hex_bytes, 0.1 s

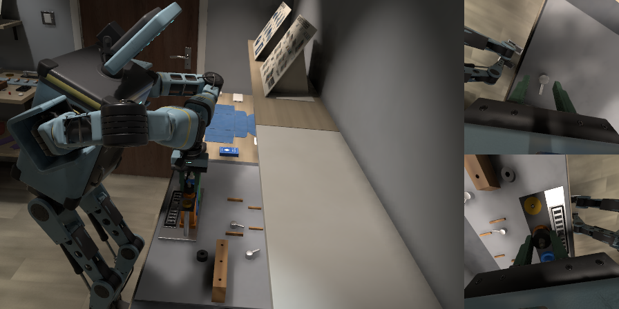R -84 661 1001, 0 100 0, -100 0 3, 33. L -126 772 1308, -3 99 13, 98 1 20, 47. Base. Camera 831, 4 47 88, 100 -8 0

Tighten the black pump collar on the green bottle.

800800800800800800FFB800800800800800800920800800800
